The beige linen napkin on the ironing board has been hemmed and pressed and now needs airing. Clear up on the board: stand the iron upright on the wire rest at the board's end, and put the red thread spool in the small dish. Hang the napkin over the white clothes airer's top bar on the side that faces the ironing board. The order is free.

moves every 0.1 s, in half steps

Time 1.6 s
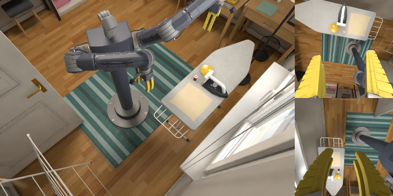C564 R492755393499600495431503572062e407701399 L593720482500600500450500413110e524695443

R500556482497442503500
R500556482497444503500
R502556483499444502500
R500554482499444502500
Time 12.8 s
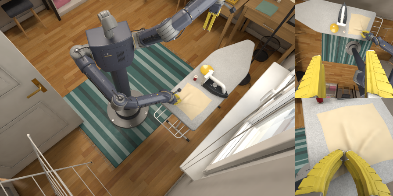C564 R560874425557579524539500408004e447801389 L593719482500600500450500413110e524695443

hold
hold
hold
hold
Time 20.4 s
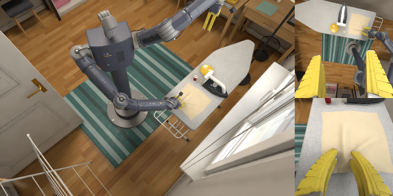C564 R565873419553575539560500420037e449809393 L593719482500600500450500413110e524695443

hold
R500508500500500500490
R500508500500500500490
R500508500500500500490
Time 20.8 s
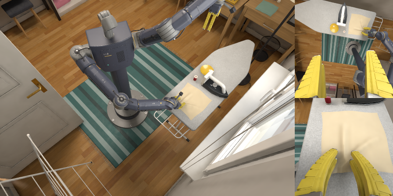C564 R565873419553576539560500420037e449809393 L593719482500600500450500413110e524695443

hold
hold
R498508499500500500492
R498506499
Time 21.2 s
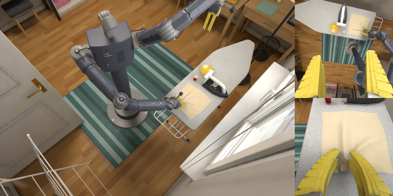C564 R564873419553575539560500420029e449809393 L593719482500600500450500413110e524695443

hold
hold
R500508500500500500490
hold
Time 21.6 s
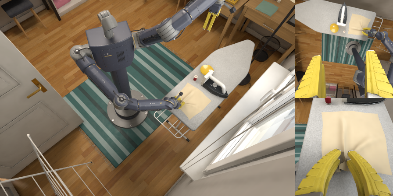C564 R564873419553575539560500420017e449809393 L593719482500600500450500413110e524695443

R500506500500500500493
hold
R500508500
hold
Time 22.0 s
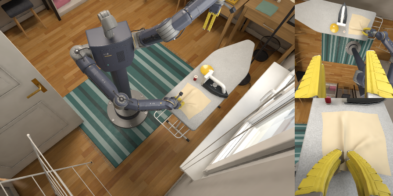C564 R565873419553575539560500420013e449809393 L593719482500600500450500413110e524695443

hold
R500498500500500500493
R500496500500500500493
hold
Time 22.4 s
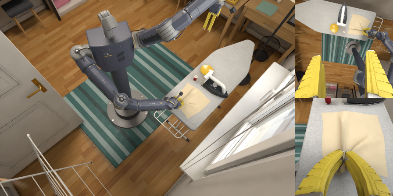C564 R565873419553576539560500420005e449808393 L593720482500600500450500413110e524695443

hold
hold
R498498499
R498494499
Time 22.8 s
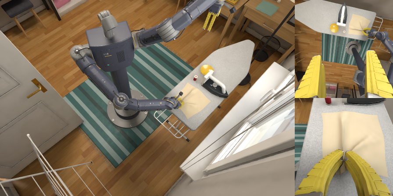C564 R564873419553576539560500420005e449808393 L593720482500600500450500413110e524695443

R500486500
R500476500
R497460497
R492444493501502498500
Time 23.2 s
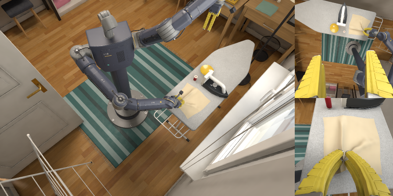C564 R564866419553575539559500420005e449805391 L593720482500600500450500413110e524695443

R481432489504502495500
R470422479505502494500
R460414473507502492495
R502504501500500500500
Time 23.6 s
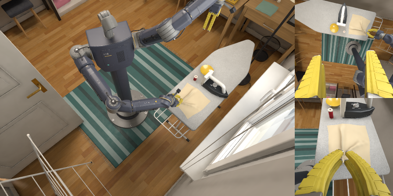C564 R558850414557572539557499418005e440796382 L593719482500600500450500413110e524695443

hold
hold
hold
hold
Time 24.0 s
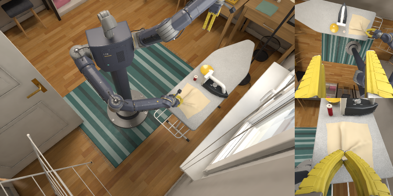C564 R560856416556573539558499419000e443799385 L593719482500600500450500413110e524695443

R503504503499500502540
R503504503499500502540
R505506504499500502540
R508510507499500504540
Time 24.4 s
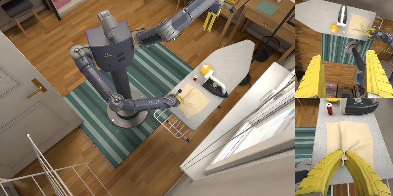C564 R561857417555574539558500419010e444799386 L593719482500600500450500413110e524695443

R509514508498500506540
R509516508496500505540
R509518508496500505530
R509522508496500505500
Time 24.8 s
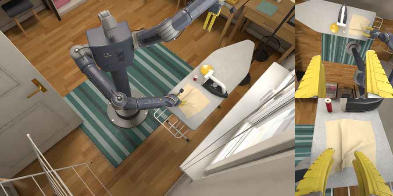C564 R563861419552577537558500419060e448799389 L593720482500600500450500413110e524695443

R508528507497500503500
R506532505499500502500
R505534504499500502500
R503534503
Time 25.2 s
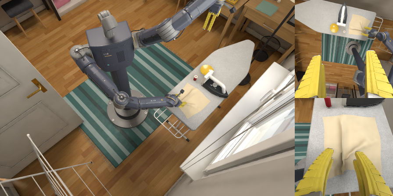C564 R565868420550578536559500419060e451802392 L593720482500600500450500413110e524695443

R503528503
R502520501
R500512500
R500506500
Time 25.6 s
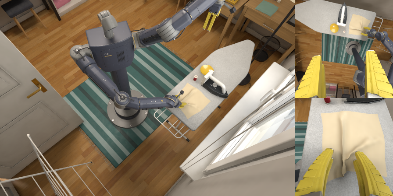C564 R565872420550578536558500419060e451805394 L593720482500600500450500413110e524695443

hold
hold
hold
R500504500
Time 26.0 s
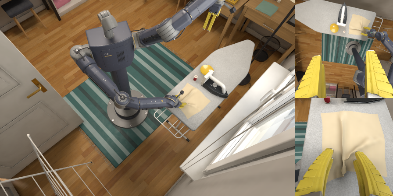C564 R565872420550578536558500419060e451805394 L593720482500600500450500413110e524695443

R500506500500500500487
hold
hold
hold
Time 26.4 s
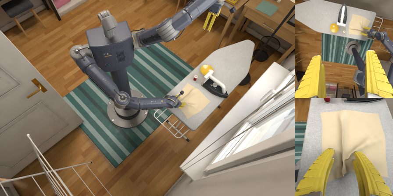C564 R565873420550578536558500419050e451806394 L593720482500600500450500413110e524695443

hold
R500502500
R500504500500500500487
hold
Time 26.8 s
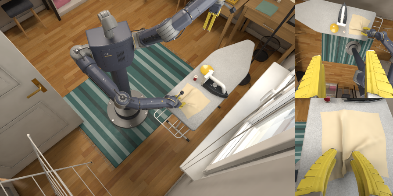C564 R565873420550578536558500419037e451806394 L593720482500600500450500413110e524695443

hold
hold
R500504500
R500506500
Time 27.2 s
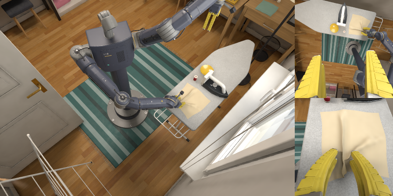C564 R565873420550578536558500419037e451806394 L593719482500600500450500413110e525695443

R500508500
hold
R500506500500500500490
R500506500500500500490
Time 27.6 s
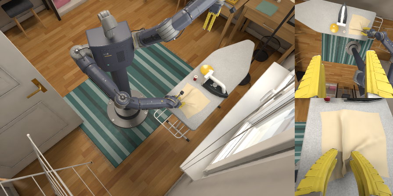C564 R565873420550578536558500419037e451806394 L593719482500600500450500413110e525695443

R500506500500500500490
hold
R500506500500500500490
hold
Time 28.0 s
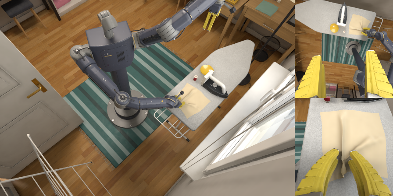C564 R565873420550578536558500419029e452806394 L593719482500600500450500413110e525695443

hold
R500508500
R500506500500500500504
R500506500500500500490
